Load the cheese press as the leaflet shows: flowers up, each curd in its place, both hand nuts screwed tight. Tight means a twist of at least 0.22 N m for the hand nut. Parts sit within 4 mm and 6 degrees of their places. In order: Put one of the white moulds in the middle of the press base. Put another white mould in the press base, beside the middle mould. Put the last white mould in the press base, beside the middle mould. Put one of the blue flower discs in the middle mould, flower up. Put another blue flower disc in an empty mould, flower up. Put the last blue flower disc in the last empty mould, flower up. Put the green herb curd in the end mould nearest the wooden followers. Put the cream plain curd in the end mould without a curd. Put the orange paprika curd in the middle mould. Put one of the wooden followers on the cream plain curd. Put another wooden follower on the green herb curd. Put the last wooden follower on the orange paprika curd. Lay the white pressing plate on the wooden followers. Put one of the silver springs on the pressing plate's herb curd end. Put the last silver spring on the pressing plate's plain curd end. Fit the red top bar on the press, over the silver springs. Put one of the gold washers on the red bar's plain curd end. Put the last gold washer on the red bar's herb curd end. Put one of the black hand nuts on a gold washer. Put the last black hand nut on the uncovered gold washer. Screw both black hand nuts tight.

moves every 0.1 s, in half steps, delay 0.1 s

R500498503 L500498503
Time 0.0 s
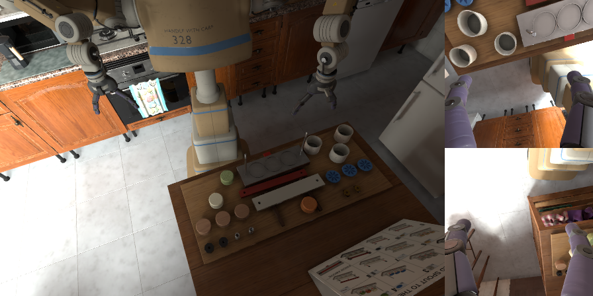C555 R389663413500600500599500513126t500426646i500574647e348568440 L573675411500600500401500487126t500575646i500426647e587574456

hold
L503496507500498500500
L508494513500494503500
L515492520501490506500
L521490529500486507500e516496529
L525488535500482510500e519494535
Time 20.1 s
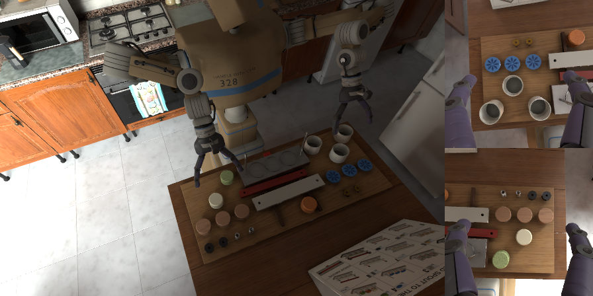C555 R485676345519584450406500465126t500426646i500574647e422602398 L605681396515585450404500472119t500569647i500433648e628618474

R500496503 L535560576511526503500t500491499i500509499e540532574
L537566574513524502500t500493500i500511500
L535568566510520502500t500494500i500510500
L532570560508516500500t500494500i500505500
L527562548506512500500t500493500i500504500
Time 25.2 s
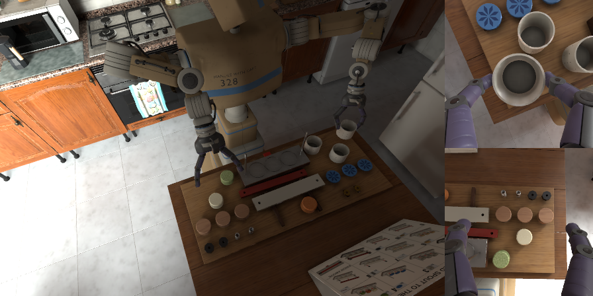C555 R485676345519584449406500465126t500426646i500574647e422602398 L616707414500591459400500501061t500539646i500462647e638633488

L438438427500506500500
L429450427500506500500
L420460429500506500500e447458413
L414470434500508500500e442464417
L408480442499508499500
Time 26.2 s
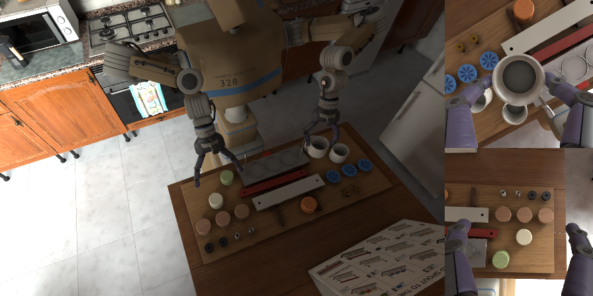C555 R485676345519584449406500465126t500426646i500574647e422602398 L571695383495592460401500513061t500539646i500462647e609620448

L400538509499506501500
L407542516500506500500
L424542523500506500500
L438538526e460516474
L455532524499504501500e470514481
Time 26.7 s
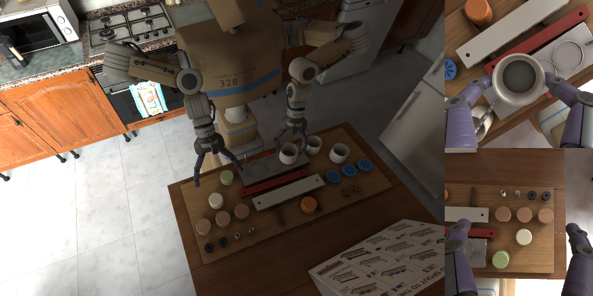C555 R484676345519584450406500465126t500426646i500574647e422602398 L547706386493592460402500518061t500539646i500462647e595624438

R501496504 L468526521
L481520514
L491512508
L497504505
hold
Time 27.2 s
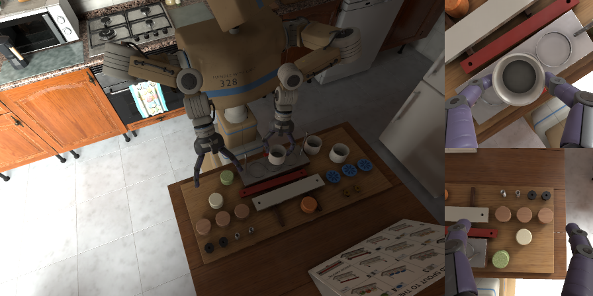C555 R484676345519584449406500465126t500426646i500574647e422602398 L541712389492591460402500519061t500539646i500462647e592626435

hold
hold
hold
L504498504
hold
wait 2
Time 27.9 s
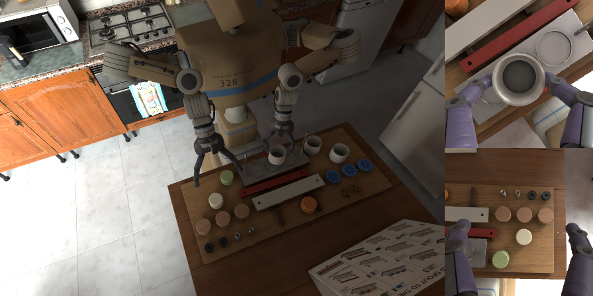C555 R484676345519584450406500465126t500426646i500574647e422602398 L541712390492591460402500519061t500539646i500462647e592626435

L496500498
L492502494
L488510489
L489516488
L492518491
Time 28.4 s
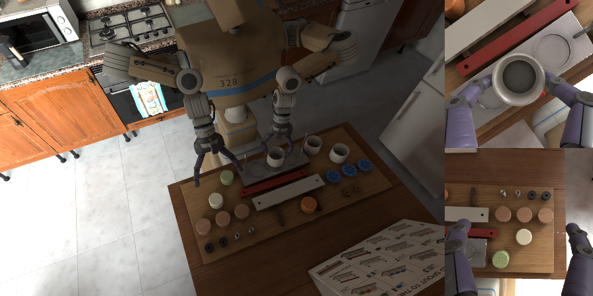C555 R484676345519584449406500465126t500426646i500574647e422602398 L539715387492591460402500519061t500539646i500462647e589629433

L497514500
L500512503
L501510504
L500508503
L500508503
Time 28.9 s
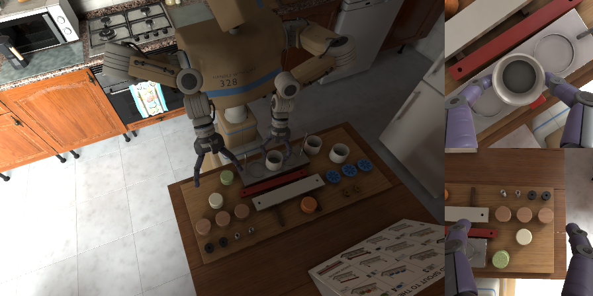C555 R484676345519584449406500465126t500426646i500574647e422602398 L538718387492591460402500519061t500539646i500462647e589631432

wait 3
Lt500488499i500518497
Lt500496500i500506500
Lt500501500i500499500
Lt500503500i500497500
Lt500505500i500495500
Lt500510500i500490500
Lt500508500i500492500
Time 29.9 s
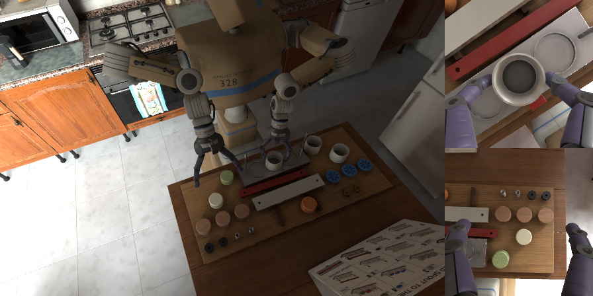C555 R484676345519584450406500465126t500426646i500574647e422602398 L538719386492591460402500519069t500543646i500457647e589632432

Lt500504500i500496500
hold
L503488503
L503478503
L501466504
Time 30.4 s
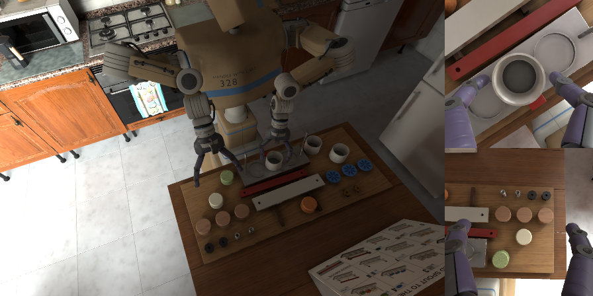C555 R484676345519584450406500465126t500426646i500574647e422602398 L538719386492591460402500519081t500549646i500451647e589631432

L504456502
L517450495
L535450488499500501500
L556452482
L578456479499498501500
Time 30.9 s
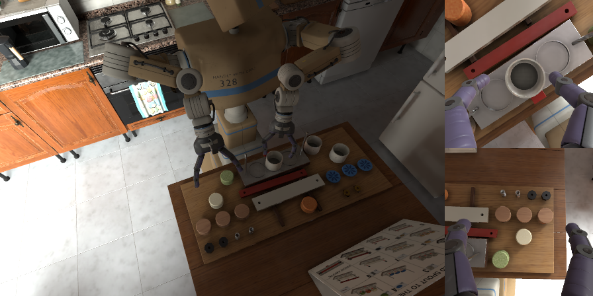C555 R484676345519584449406500465126t500426646i500574647e422602398 L542708385492591460402500519081t500549646i500451647e592625436

L592464483
L601470487497496500500
L604478496
L602488503497496500500
L601496511497496500500
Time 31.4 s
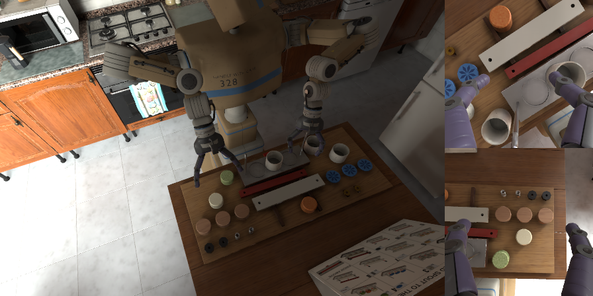C555 R485676345519584449406500465126t500426646i500574647e422602398 L568699381492590458402499517081t500549646i500451647e613623449

L601502520497496500500e561510556
L599510530497498500500e560514561
L596516538497498500500
L587524543497498500500
L574528544497496500500
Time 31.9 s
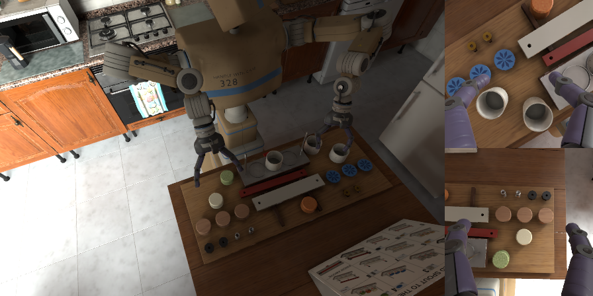C555 R485676345519584449406500465126t500426646i500574647e422602398 L593701386493589455401499515081t500549646i500451647e626626462

L561532542
L547532538
L531530531
L519526521
L509520513499498499500
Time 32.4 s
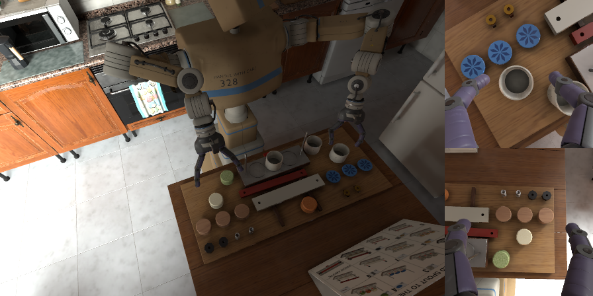C555 R485676345519584449406500465126t500426646i500574647e422602398 L608711396493589454401499513081t500549646i500451647e636635477

L504514507
L500504503
hold
hold
hold
hold
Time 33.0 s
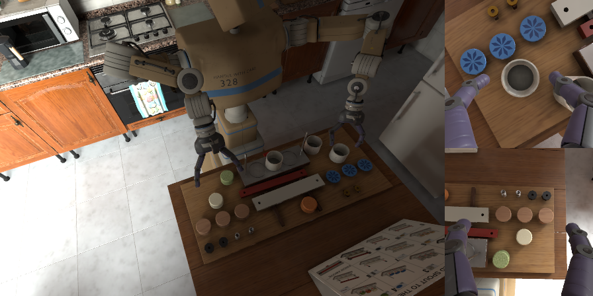C555 R485676345519584449406500465126t500426646i500574647e422602398 L610714397494588454401500513081t500549646i500451647e636636477

L494496500
hold
hold
hold
L497506503
L497518503
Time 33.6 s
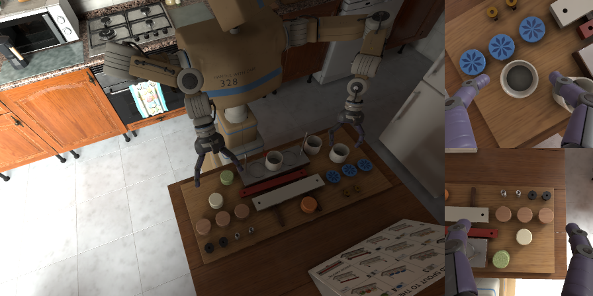C555 R485676345519584449406500465126t500426646i500574647e422602398 L609714397494588454401500513081t500549646i500451647e636636477

L497532503
L499540501
L497538503
L497530503
L497518503
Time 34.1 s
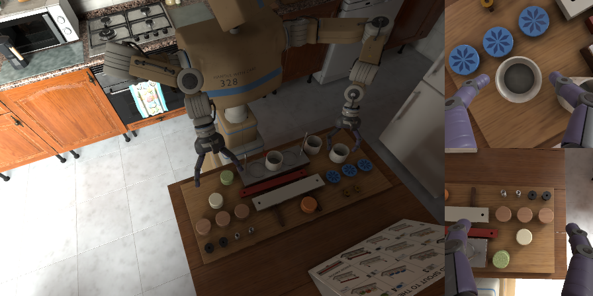C555 R485676345519584449406500465126t500426646i500574647e422602398 L609722397494589454401500513081t500549646i500451647e636641475

L499510501
Le497498494
hold
hold
Lt500492500i500505500
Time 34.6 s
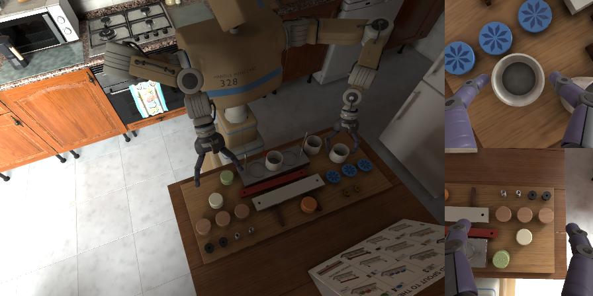C555 R485676345519584449406500465126t500426646i500574647e422602398 L609726397494588454401500513081t500549646i500451647e636642475

Lt500486500i500512500
hold
Lt500495500i500511500
Li500506499
Lt500492499i500513498
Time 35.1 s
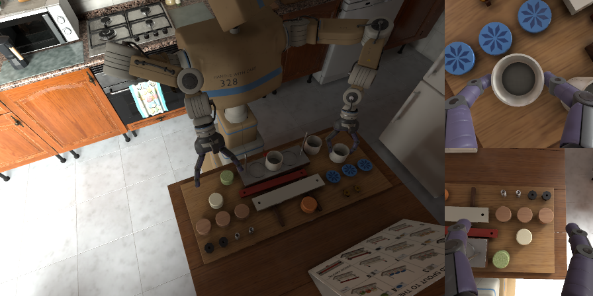C555 R485676345519584449406500465126t500426646i500574647e422602398 L609726397494588454401500513063t500539646i500460647e636642475

Lt500485497i500520496
Lt500484497
Lt500482497i500522496
Lt500483497
Li500523496
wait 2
L499490501
L499480501500502500500
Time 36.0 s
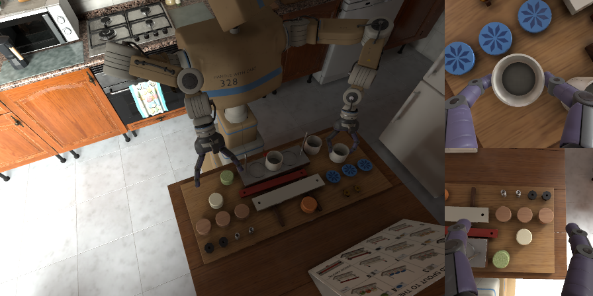C555 R485676345519584449406500465126t500426646i500574647e422602398 L609725397494588454401500513060t500538646i500461647e636642475

L492474494
L484470485500502500500
L468466470500504500500
L454464455500506500500
L440462441500508500500
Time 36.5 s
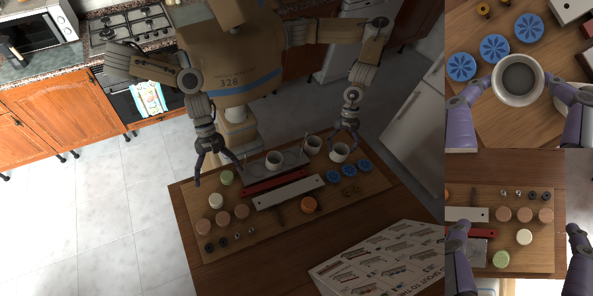C555 R485676345519584449406500465126t500426646i500574647e422602398 L604719392493588454401500515060t500538646i500461647e633637468

L431462435500510500500
L424462433500512500500
L423464438499514499500
L418468442499514499500e434478435
L415470444500516500500
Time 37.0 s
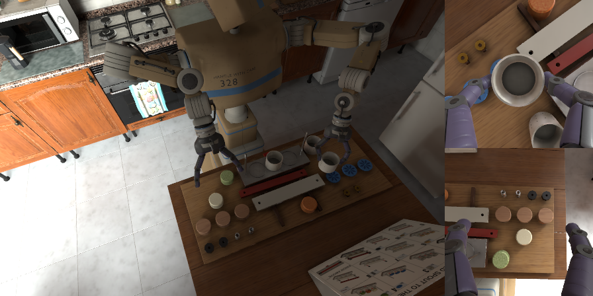C555 R485676345519584449406500465126t500426646i500574647e422602398 L586710375488589455403500526060t500538646i500461647e618632450

L410472447499518501500
L408474451497518500500
L406480461499518499500
L401484470500518500500
L398488481499518501500
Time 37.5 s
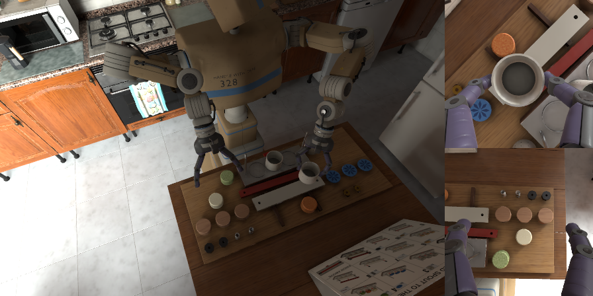C555 R485676345519584449406500465126t500426646i500574647e422602398 L561704361481589458409500541060t500538646i500461647e599629437

L397494496499518501500
L399502516497518500500
L402510531497518500500
L414516548500516500500
L429520558500514500500
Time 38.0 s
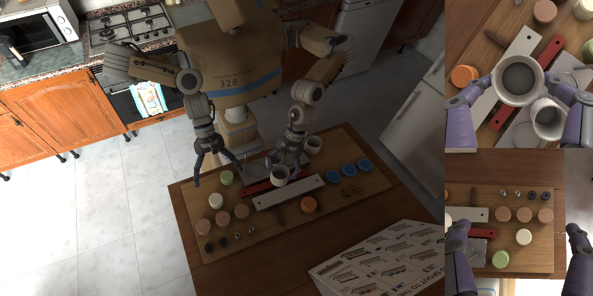C555 R484676345519584449406500465126t500426646i500574647e422602398 L536705362475588461416500554060t500538646i500461647e587630433

L446520559499512501500
L460520557500510503500
L475518550501506501500
L482514540500504500500
L490510528500504500500
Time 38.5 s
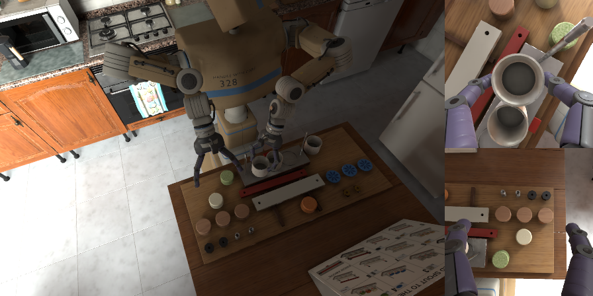C555 R484676345519584450406500465126t500426646i500574647e422602398 L522711376471588463422500562060t500538646i500461647e586631432

L495506518
L500502508
hold
hold
hold
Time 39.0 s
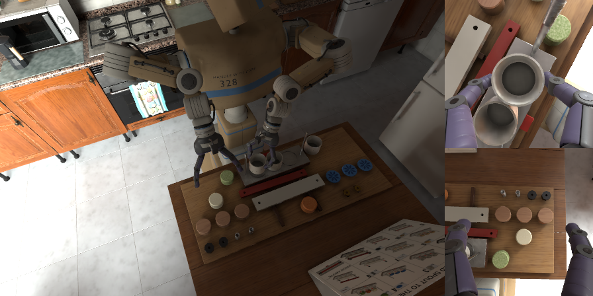C555 R484676345519584450406500465126t500426646i500574647e422602398 L520713380470588464423500564060t500538646i500461647e586632431

hold
hold
L504498504
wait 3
L501504504
L501510504
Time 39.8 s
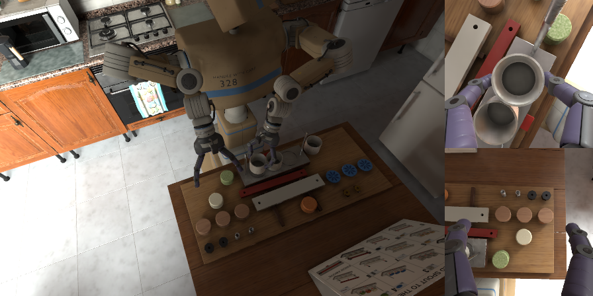C555 R484676345519584449406500465126t500426646i500574647e422602398 L521713380470588464423500563060t500538646i500461647e586633431

L501516504
L501518504
L503516503
L503512503
L501508504
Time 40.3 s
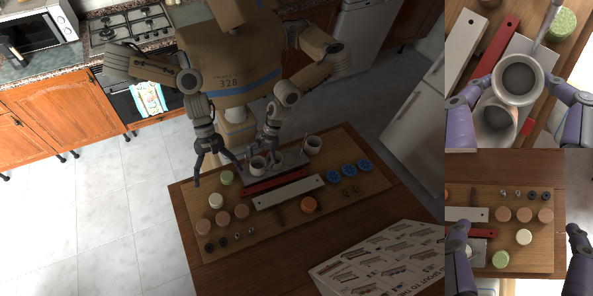C555 R484676345519584450406500465126t500426646i500574647e422602398 L521718380470588464423500564060t500538646i500461647e586636431

L501506504
hold
L501498501500500500500
hold
hold
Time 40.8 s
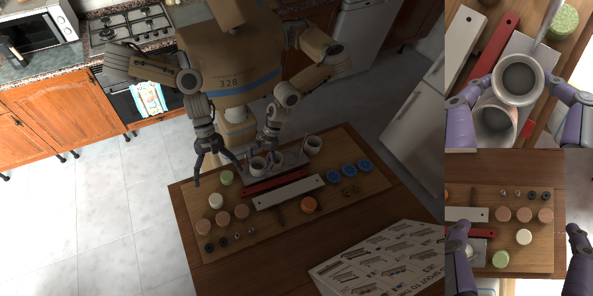C555 R484676345519584449406500465126t500426646i500574647e422602398 L521719380470588464423500564060t500538646i500461647e586637430

Lt500488498i500517497
Lt500496500i500506500
Lt500501500i500499500
Lt500503500i500497500
Lt500505500i500495500
Lt500511500i500490500
Lt500509500i500493500
Lt500505500i500496500
hold
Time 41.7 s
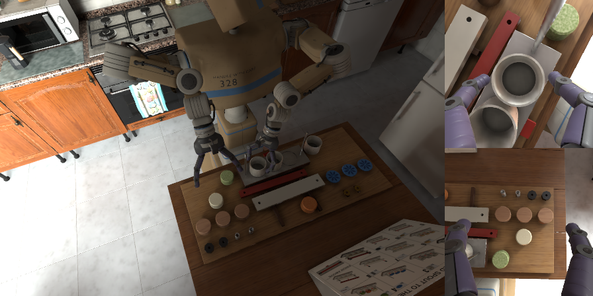C555 R484676345519584450406500465126t500426646i500574647e422602398 L521719380470588464423500564082t500549646i500451647e586637430

L501488504
L501478504
L500470503
L503466503
L511466503501500499500
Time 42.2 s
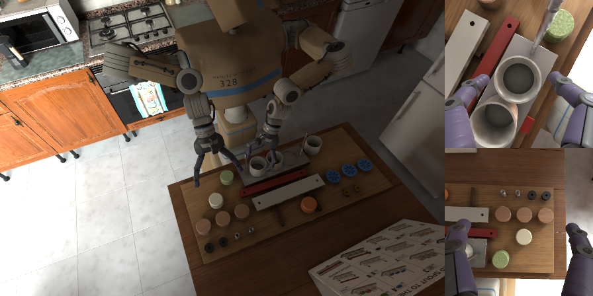C555 R484676345519584449406500465126t500426646i500574647e422602398 L521715380470588464423500564082t500549646i500451647e586634431

L522470507
L545470514503498497500
L564470521504496496500
L582472529509496495500
L596478535512496492500
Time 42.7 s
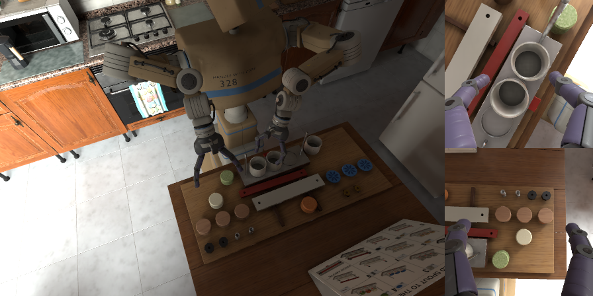C555 R484676345519584450406500465126t500426646i500574647e422602398 L534707384474591467421500562082t500549646i500451647e596627437

L601486541513494491500
L604492544515492490500
L601500547516492488500
L598508549518494487500
L593514551516494488500
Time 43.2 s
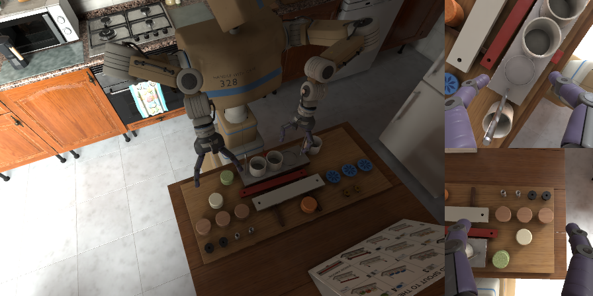C555 R485676345519584449406500465126t500426646i500574647e422602398 L559706394483595476418500557082t500549646i500451647e608624445

L586516549515492489500
L577518544513494491500e528500526
L564518539512496492500e523500523
L551518533509496495500
L537516526
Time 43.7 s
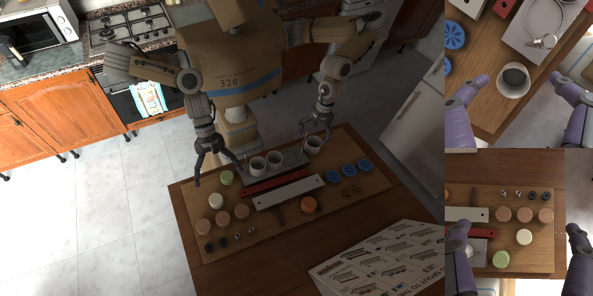C555 R485676345519584450406500465126t500426646i500574647e422602398 L579711406491599486415500553082t500549646i500451647e618624454

L523510517503498497500
L513506512
hold
hold
hold
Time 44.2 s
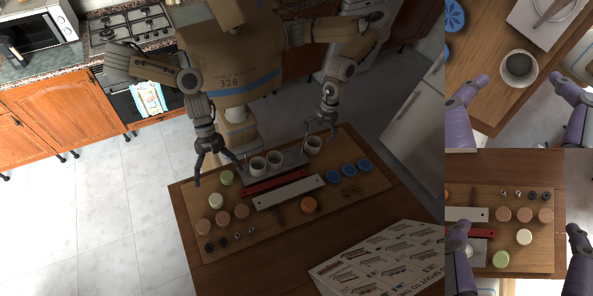C555 R485676345519584449406500465126t500426646i500574647e422602398 L584713409492599488415500552082t500549646i500451647e621625457

hold
hold
L499498501
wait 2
L497506503
L497518503
L499534501
L499542501
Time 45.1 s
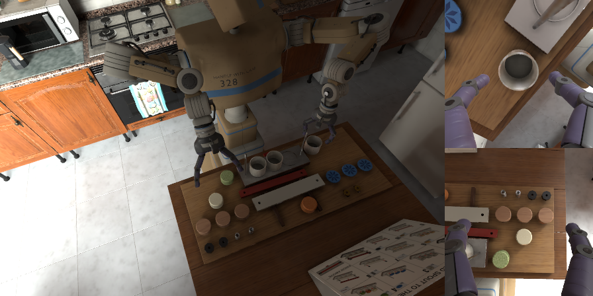C555 R485676345519584449406500465126t500426646i500574647e422602398 L584716409492599488415500552082t500549646i500451647e621627456

L499538501
L499528501
L499518501
L500512503
hold
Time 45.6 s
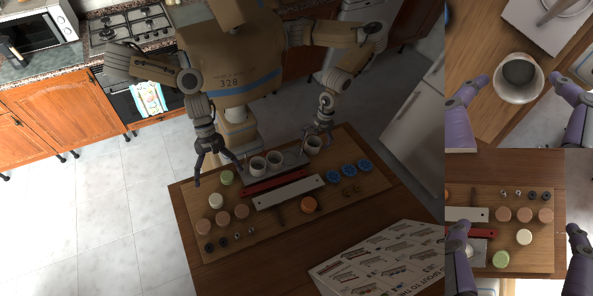C555 R485676345519584449406500465126t500426646i500574647e422602398 L584725408492599488415500552082t500549646i500451647e621632453

hold
hold
Lt500487500i500511500
hold
Lt500489500i500511500
Lt500500499i500502500
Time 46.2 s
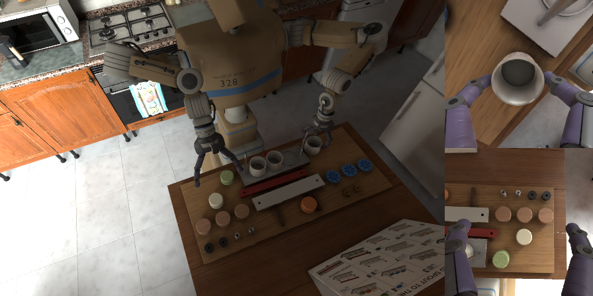C555 R485676345519584449406500465126t500426646i500574647e422602398 L584725408492599488415500552064t500539646i500459647e622633453

Lt500496499i500509499
Lt500489498i500518497
Lt500485498i500522496
Li500520496
Lt500483497i500523495
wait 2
L499488501
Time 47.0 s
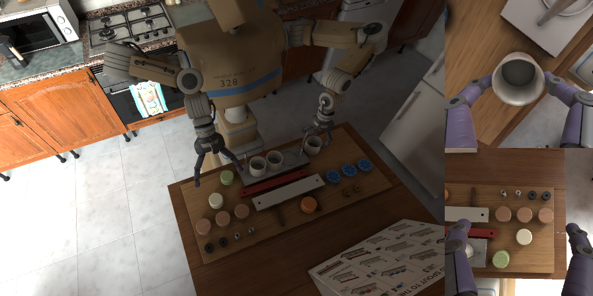C555 R485676345519584449406500465126t500426646i500574647e422602398 L584725408492599488415500552060t500538646i500461646e622633453

L499476501500502500500
L499456499
L499438496500502500500
L498418486500506500500
L499406472501508499500
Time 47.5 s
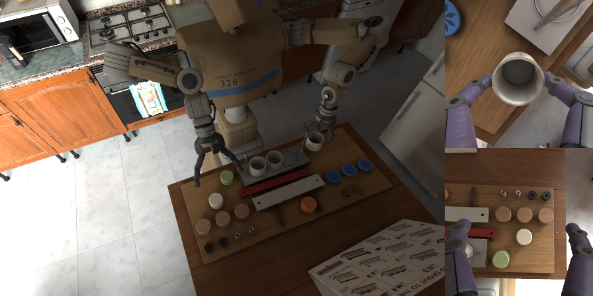C555 R485676345519584449406500465126t500426646i500574647e422602398 L584713407492599488416500554060t500538646i500461646e621626456

L495406456501508499500
L492410443500508500500e446448479
L488420433500510500500e428446470
L486430424499512499500e414454461
L479450425499510499500e406468458
